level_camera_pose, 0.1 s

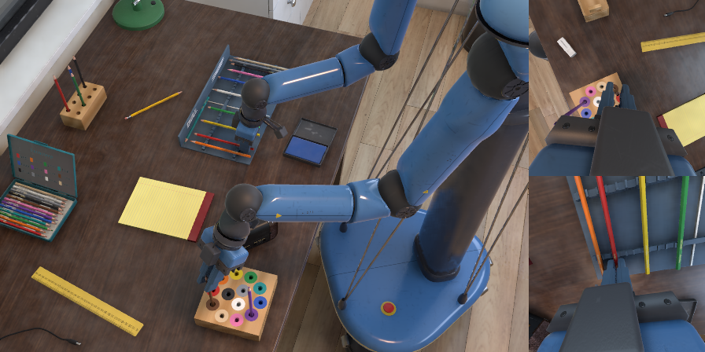R -81 1333 1043, -16 99 6, 32 0 95, 6. L -147 1198 573, -38 86 -33, -65 0 76, 15. Base. Camera 1357, -2 82 58, 100 2 0
R480833511484599506532500595006 L463799393462586467435500576015 B500500500

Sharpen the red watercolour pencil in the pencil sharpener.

R480833511484599506532500595000
